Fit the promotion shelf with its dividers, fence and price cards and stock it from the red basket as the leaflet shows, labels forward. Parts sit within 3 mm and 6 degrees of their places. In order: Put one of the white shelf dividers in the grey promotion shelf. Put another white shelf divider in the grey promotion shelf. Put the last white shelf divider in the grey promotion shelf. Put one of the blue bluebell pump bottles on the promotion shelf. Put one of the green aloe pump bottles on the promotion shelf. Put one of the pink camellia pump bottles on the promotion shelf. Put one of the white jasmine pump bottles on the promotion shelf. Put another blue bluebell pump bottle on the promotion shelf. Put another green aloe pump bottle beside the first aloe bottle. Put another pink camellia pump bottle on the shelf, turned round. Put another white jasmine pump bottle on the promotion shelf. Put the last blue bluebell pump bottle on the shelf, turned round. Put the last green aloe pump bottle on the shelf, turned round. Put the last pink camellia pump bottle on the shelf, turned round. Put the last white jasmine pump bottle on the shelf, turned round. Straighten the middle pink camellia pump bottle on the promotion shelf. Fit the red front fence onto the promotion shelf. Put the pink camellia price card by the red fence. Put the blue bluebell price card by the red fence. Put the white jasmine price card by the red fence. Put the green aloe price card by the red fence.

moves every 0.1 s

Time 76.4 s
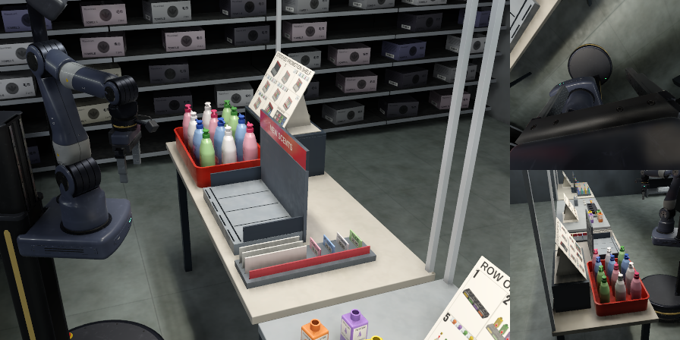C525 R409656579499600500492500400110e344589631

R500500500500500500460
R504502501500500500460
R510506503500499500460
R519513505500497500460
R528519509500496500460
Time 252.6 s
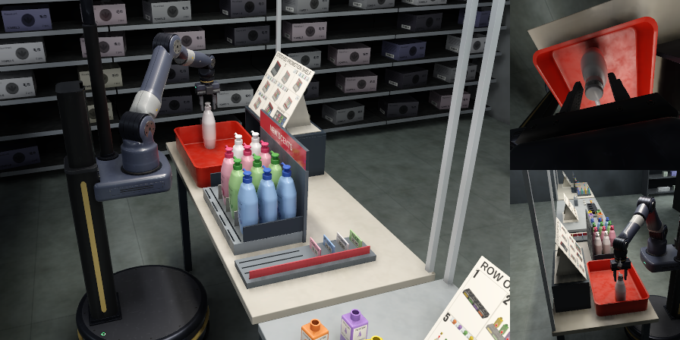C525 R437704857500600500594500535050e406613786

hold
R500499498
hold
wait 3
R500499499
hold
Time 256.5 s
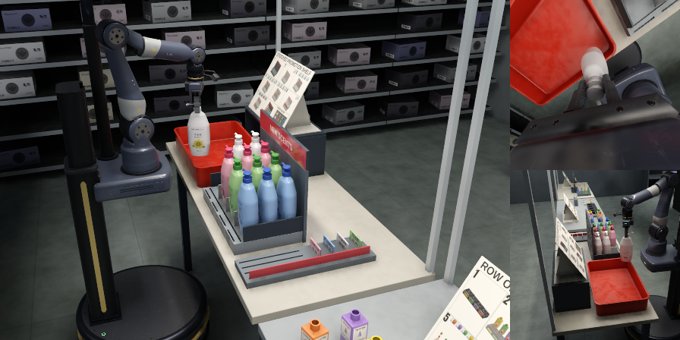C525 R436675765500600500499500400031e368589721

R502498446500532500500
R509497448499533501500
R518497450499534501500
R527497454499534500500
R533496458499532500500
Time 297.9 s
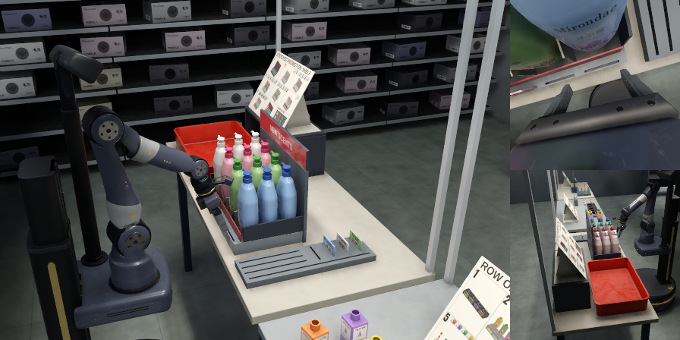C525 R467732634533594511531500405093e389628594

R517502446
R518501447
R524502450
R532502456499500500503
R542502469
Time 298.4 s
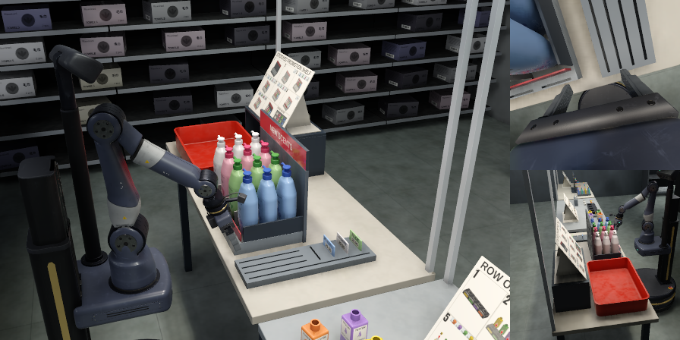C525 R479733608533594511531500405093e393627598

R550501483
R554501497
R556501506
R555501512500500499500
R555500514
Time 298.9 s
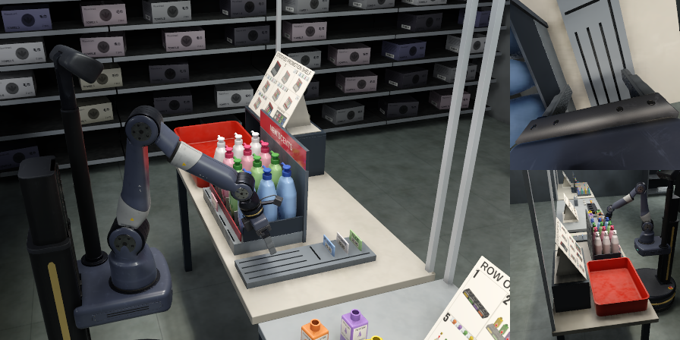C525 R508733607532594510531500405096e420630599

R553500514501500500500
R554500514
R553500513
R553500514500499499500
R550500513
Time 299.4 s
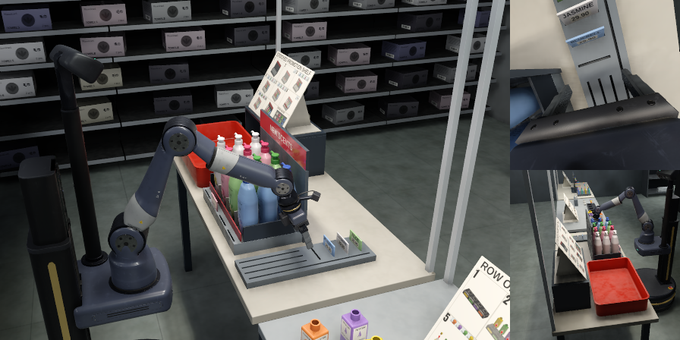C525 R537733615532594511532500405096e444640602

R545500511
R534500508501500499500
R521500505
R510499503
hold
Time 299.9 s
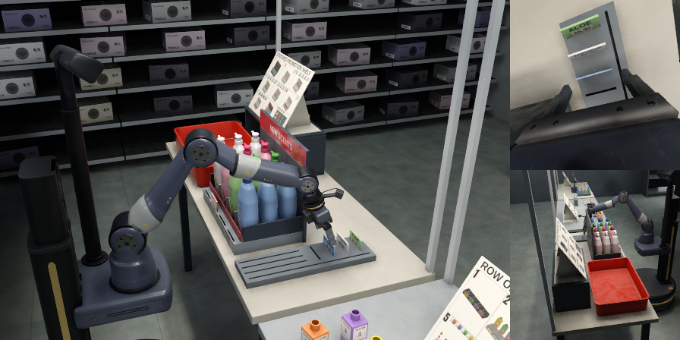C525 R553734619532594512532501405096e456649604

hold
R499498499
R500500499
R501505500
R503512501499500500500
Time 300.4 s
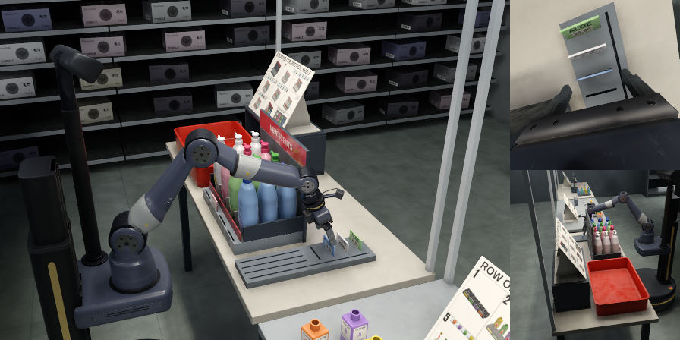C525 R554735619533594512532501405096e456650604

R505518502
R507522503
R506519502500500500500
R504515501
R502508500
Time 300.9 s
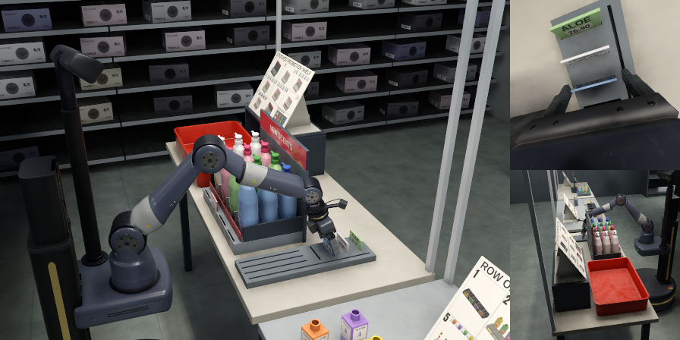C525 R557745621532594511532500405096e462655605

hold
R499499500
R499499500500500500471
hold
hold
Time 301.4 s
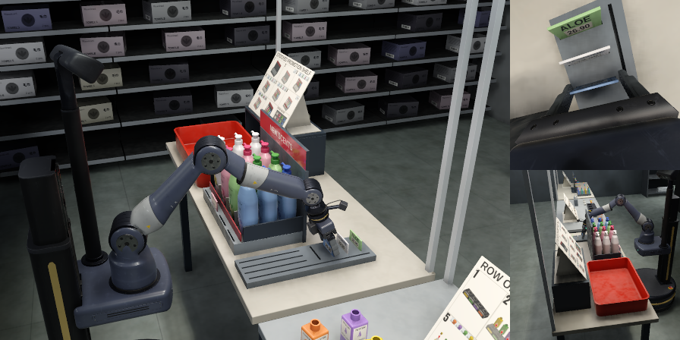C525 R557746621532594511532500405082e462655605

hold
R499499499
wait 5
R498499499
hold
hold
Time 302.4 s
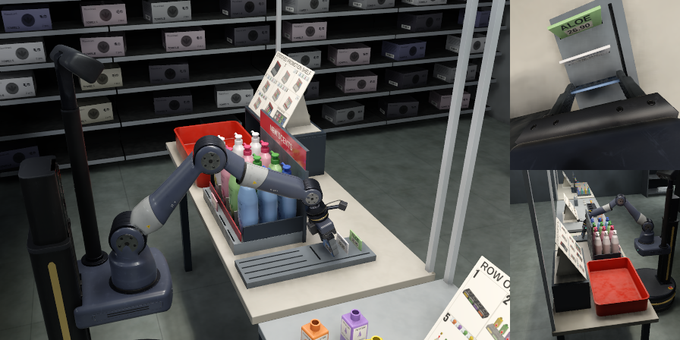C525 R557746621532594511532500405079e462655605

R499491500
R499484499
R498483499
R494486498
R484486495
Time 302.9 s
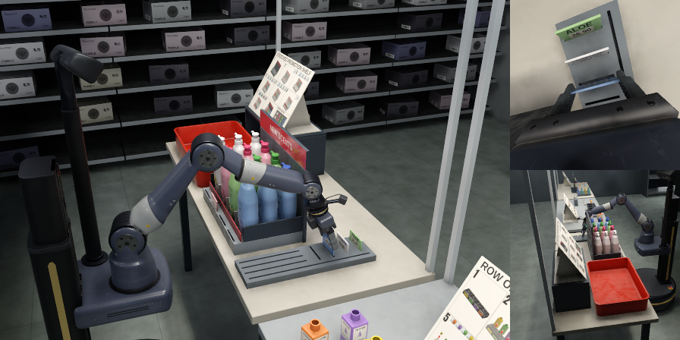C525 R556739620532594511532500405079e460653605

R472486492
R460488489
R452491488
R448494487
R447497486
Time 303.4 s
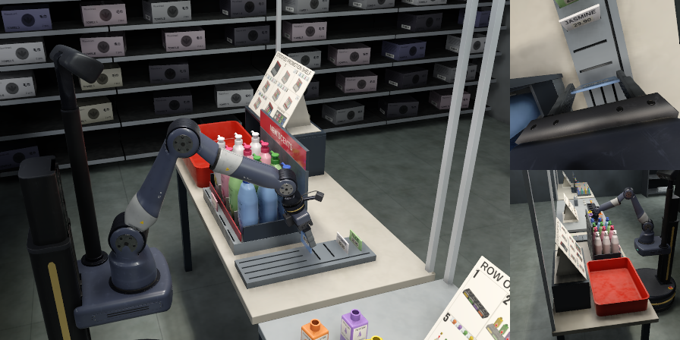C525 R535734614533594511532500405079e442639602

R447498486
R447498486
R448499487
R448499487
R447499487
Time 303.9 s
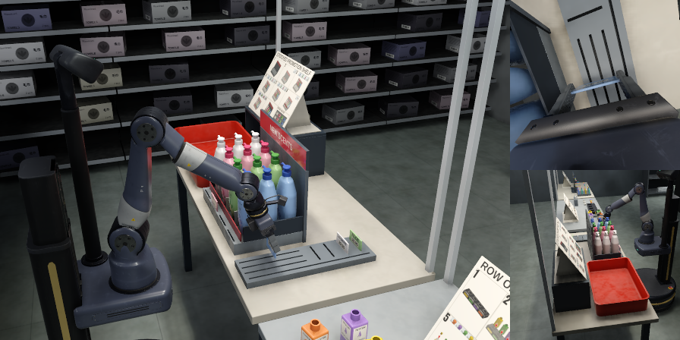C525 R506734607533594511532500405079e418630599

R448498489
R449498496
R453499506499501500500
R463499519498501500500
R474499531497500500500
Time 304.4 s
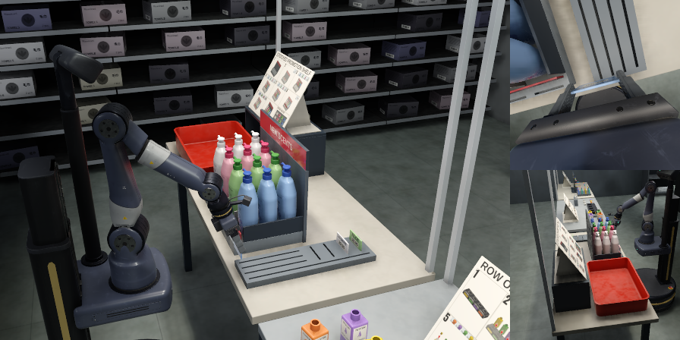C525 R480733607534594509531498405079e394627598

R485500539498499500500
R493500542498499499500
R496500543498500499500
R497499541499500499500
R498499532499500500500
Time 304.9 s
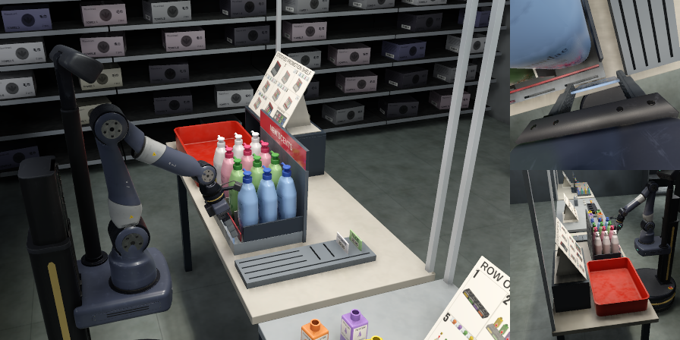C525 R475733629536593504531493405079e394627597

R499500522
R500500511
hold
hold
R500500500
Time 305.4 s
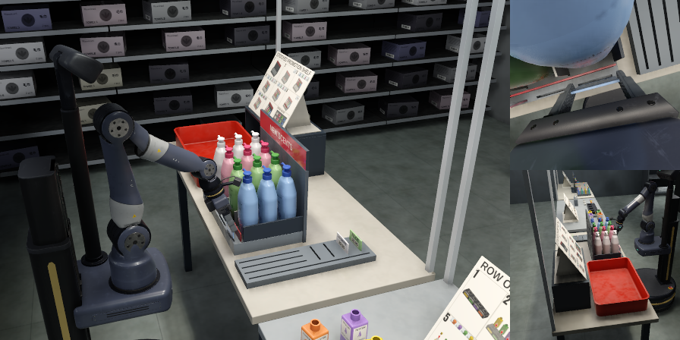C525 R474733635535593504531492405079e396627598

hold
R500500500500500499500
R500501499501500495500
R499502499503499491500
R498503500503499490500
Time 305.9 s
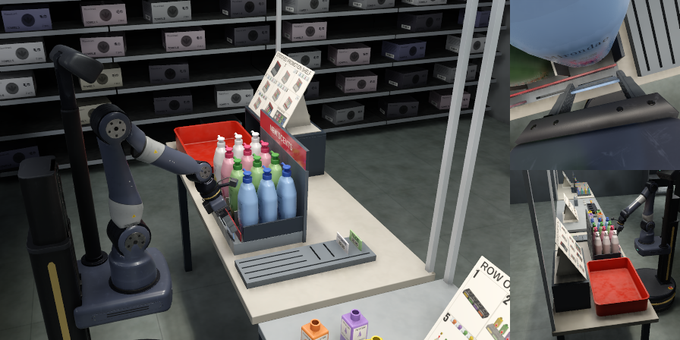C525 R474734635542591506531492405079e394627597

R499503501502499493500
R499504501
R498504499
R497502499
R498501501500500502500
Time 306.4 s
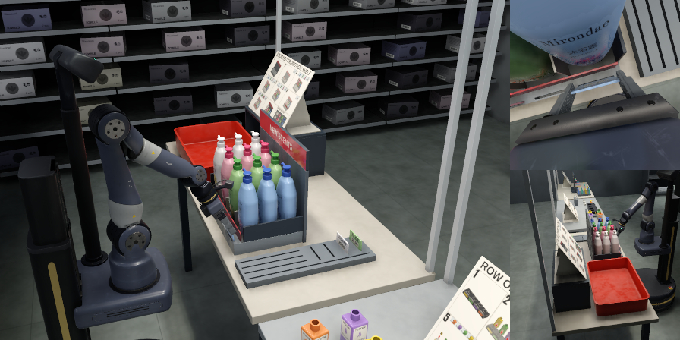C525 R473735635548587508531492405079e393627596

R498502502500500503500
R499504501501500505500
R500505499502500506500
R501506498502500507500
R502507498501500507500
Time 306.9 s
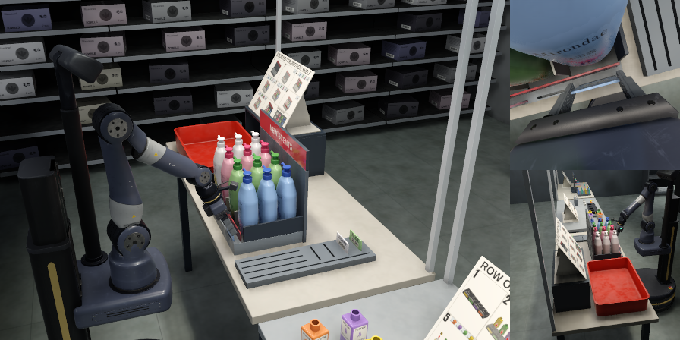C525 R474737635540591511531497405079e396627598

R501508498500500506500
R501505499500501506500
R500504499
R500505499499500502500
hold
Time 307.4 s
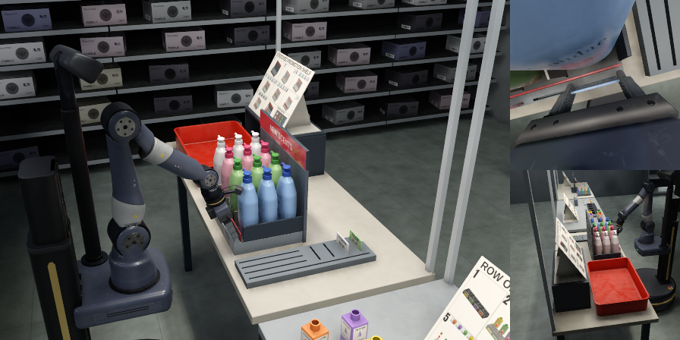C525 R474740635533594510532499405079e401627600

hold
R500501499500500500514
hold
hold
hold
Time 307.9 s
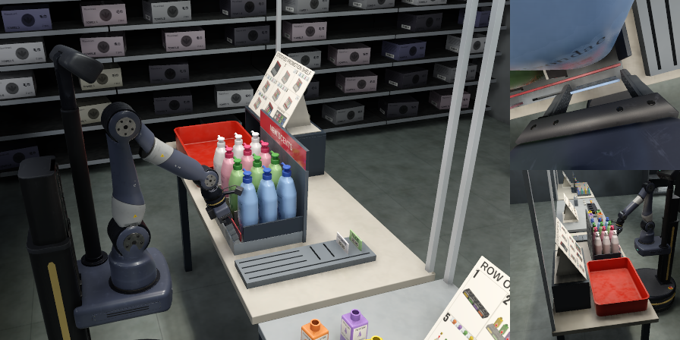C525 R474740635533594510532499405093e401627600

R500499500
hold
hold
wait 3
R501501500
hold
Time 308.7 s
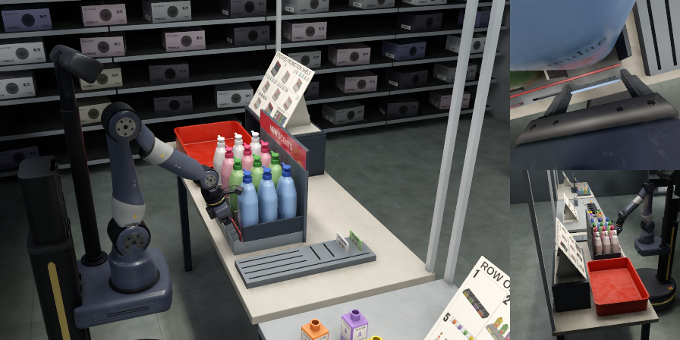C525 R475740635533594510532499405093e401627601

hold
hold
R497492499
R495485497
R493480493
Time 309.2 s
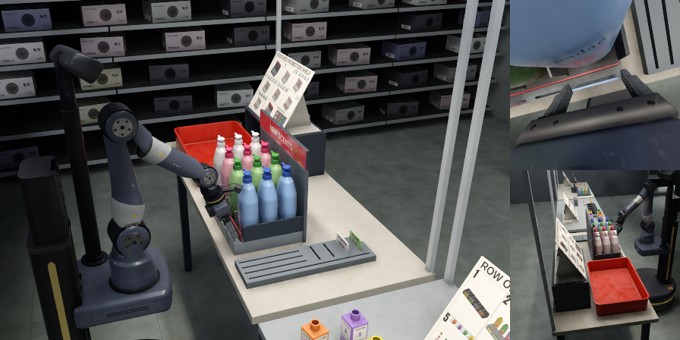C525 R474737635534594510532499405093e398627599

R494478487
R499486475
R506496464
R510502455
R514504451
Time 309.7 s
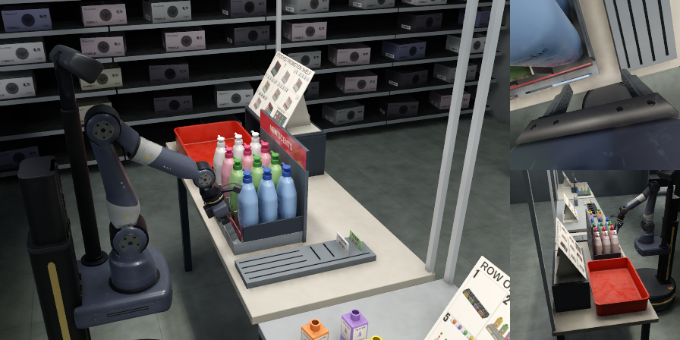C525 R474731622533594510532499405093e389628596

R523505456
R534505463499501500503
R544504477
R550502492
R553501503500500500500
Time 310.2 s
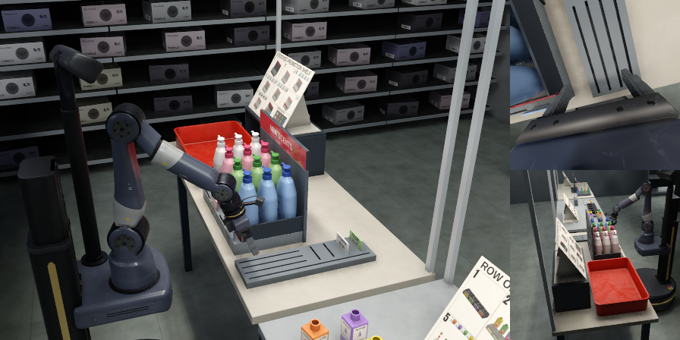C525 R494733605533594510531499405096e408628598

R552501510
R551501513
R551500514
R550500513
R551500513501499499500
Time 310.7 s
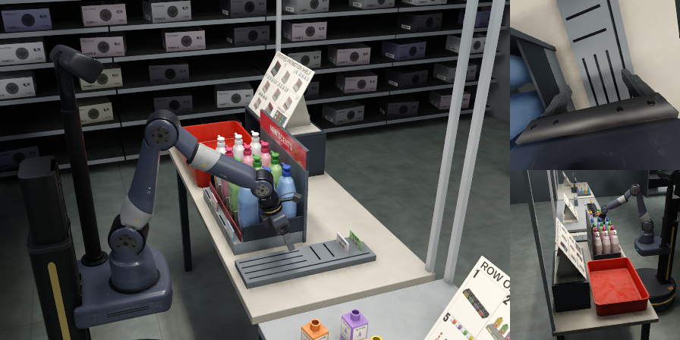C525 R522733611532594510531500405096e432634600

R550500514
R551500514
R551500513501500500500
R550500513
R547500512
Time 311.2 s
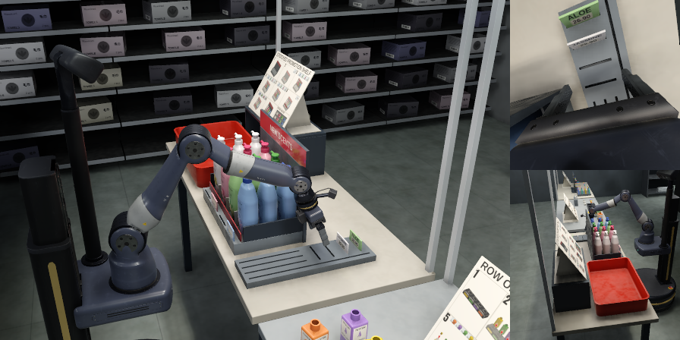C525 R550734619532594512532501405096e454647604

R541500511
R531499508
R519499505
R509499502
hold
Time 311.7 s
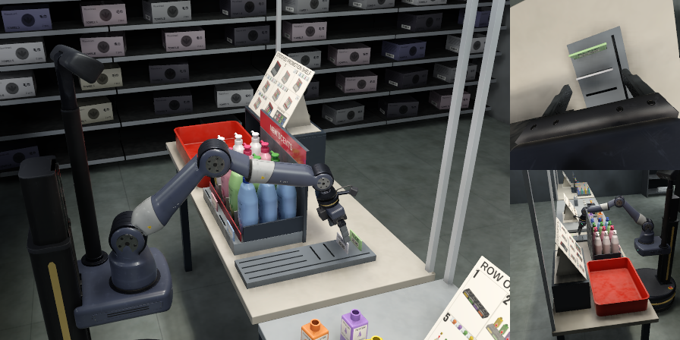C525 R565734623532594512532501405096e465658606

hold
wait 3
R499498500
hold
hold
hold
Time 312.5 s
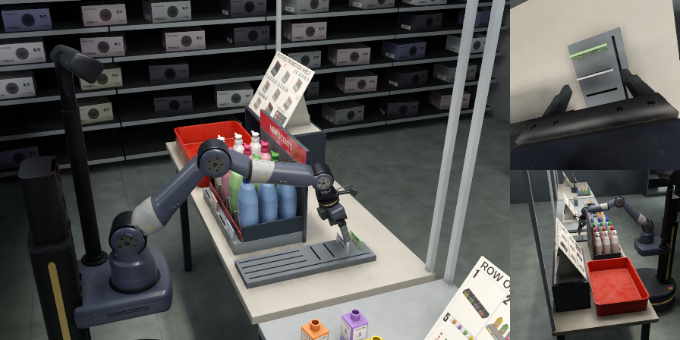C525 R565733624532594512532501405096e465658606

R500506500
R502513501
R505519502499500500500
R507521503
R506520502
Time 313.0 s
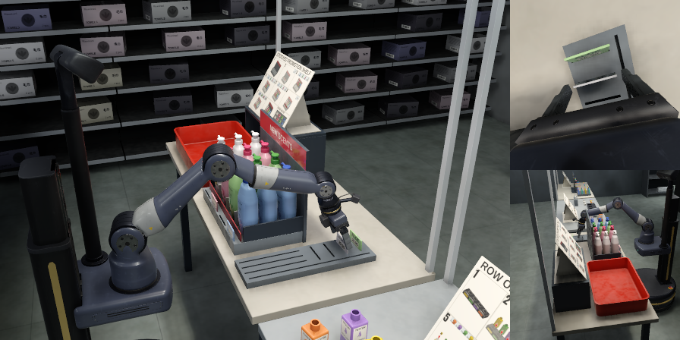C525 R568743625532594511532500405096e468663607

R504515501
R502507500
R500502500
hold
R499499500500500500471
hold
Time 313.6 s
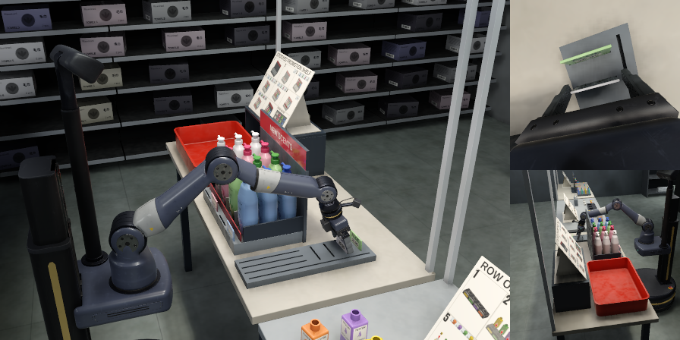C525 R569746625532594511532500405095e470665608

hold
hold
hold
hold
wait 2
R500492499
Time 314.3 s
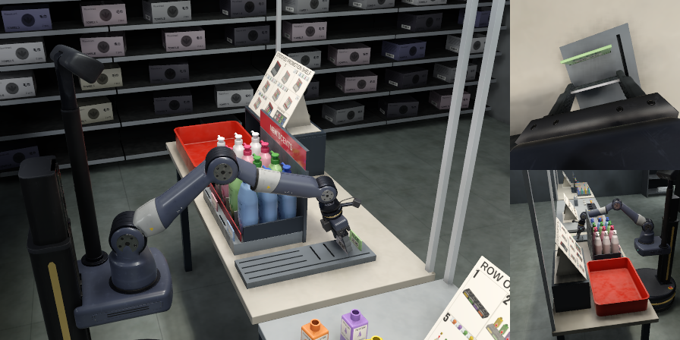C525 R569745625532594511532500405079e470665608

R499485499
R497484498
R494487498
R484487495
R473486492
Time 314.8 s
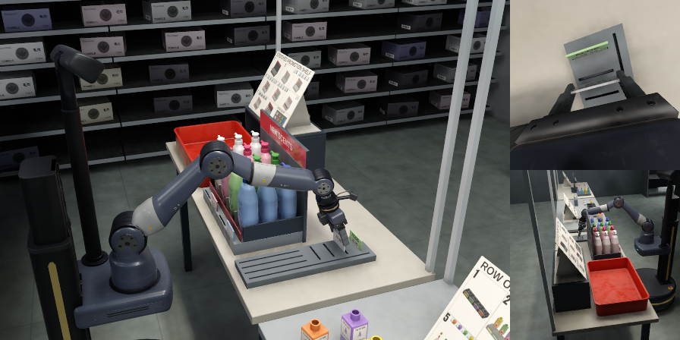C525 R564738623533594511532500405079e466660607

R461487489
R453490488
R448494486
R448497486
R448499486
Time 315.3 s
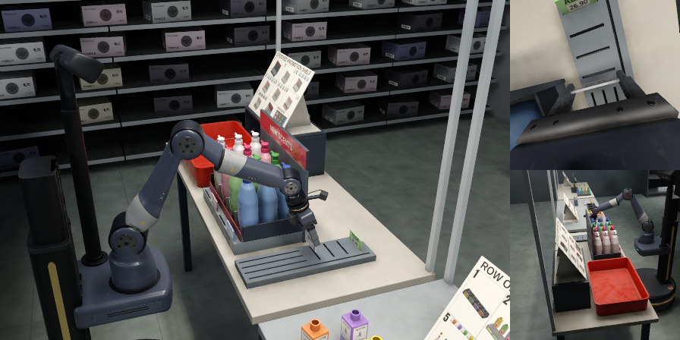C525 R538734616533594511532500405079e447642603

R448499486
R448499486
R449498486
R448498486
R449499486
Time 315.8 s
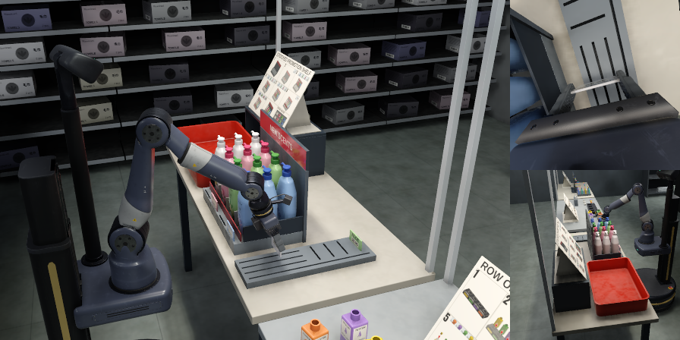C525 R510734608533594511532500405079e424631599

R449499487
R449499488
R447499493
R449499501
R454499515
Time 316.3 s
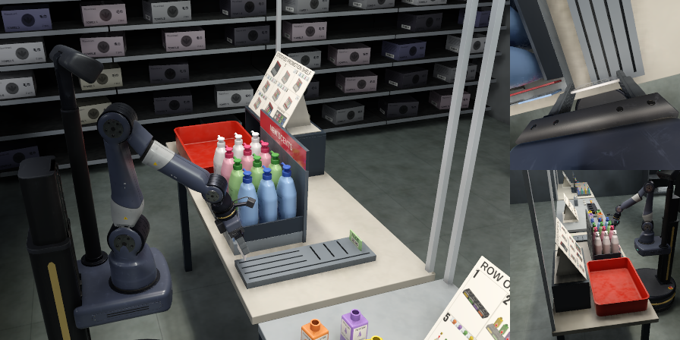C525 R482734605533594511532500405079e399627598

R461499530
R472499541
R480499549
R485499551
R485499553
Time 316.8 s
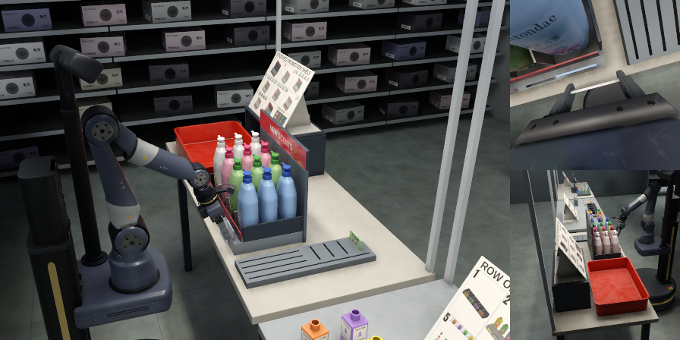C525 R468734628533594510532499405079e388628595

R485499553501500501500
R485499553
R485499552
R484499553
R484499553
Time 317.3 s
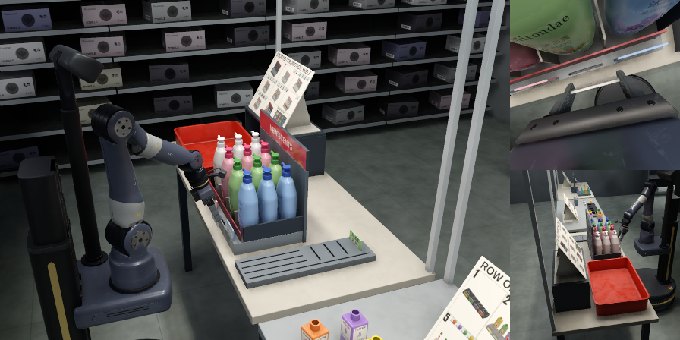C525 R459733656533594510531499405079e396627598

R485499553
R485499554
R485500553
R485500552
R486500552
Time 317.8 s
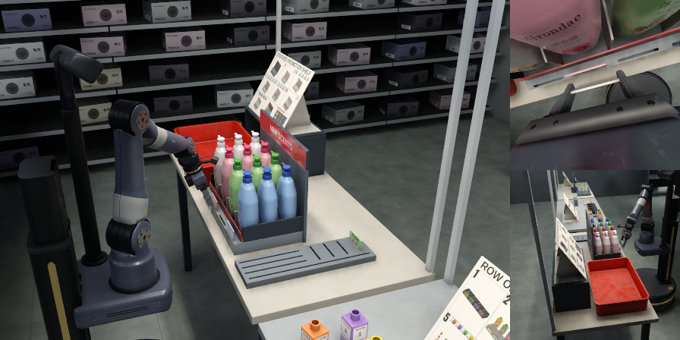C525 R450733684533594510531499405079e404629613

R488500551499499500500
R492501548498499500500
R498502544497500499500
R502502538497500498500
R504502529497500498500
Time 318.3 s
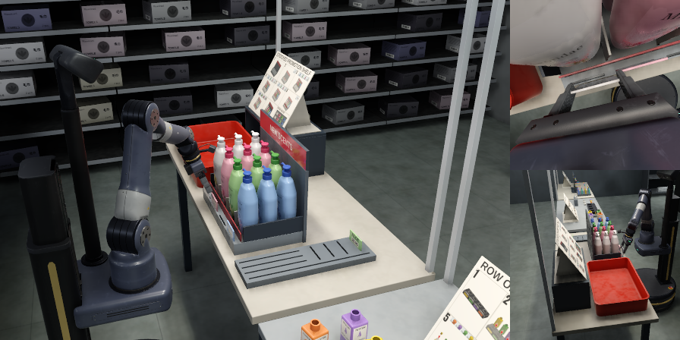C525 R448734708535594505532494405079e407635634

R503501519498500499500
R502500509499500499500
hold
hold
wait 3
R501500498
